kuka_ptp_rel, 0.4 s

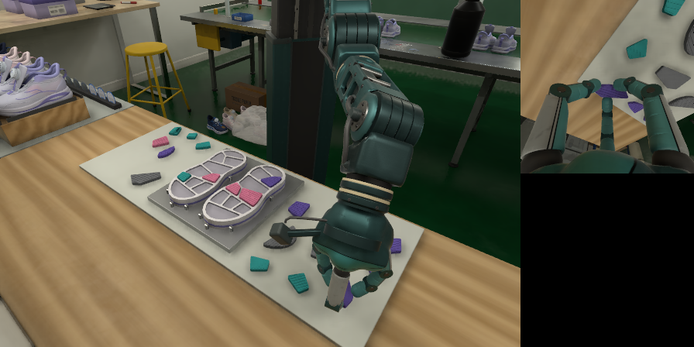R joints 14 57 35 -19 -56 -150, 684 -185 890, 0 0 -100, -78 63 0, 25, tips 0 -20 152, 17 10 152, -20 11 152. Torso joints 673. Base. Camera 934 -347 1300, -79 15 -59, 19 98 -1

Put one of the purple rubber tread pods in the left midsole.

PTP_REL {A1 0.00, A2 -0.25, A3 0.43, A4 0.04, A5 -0.14, A6 -0.06}
GRIP(10.1)
SET_torso({t1 32.4})
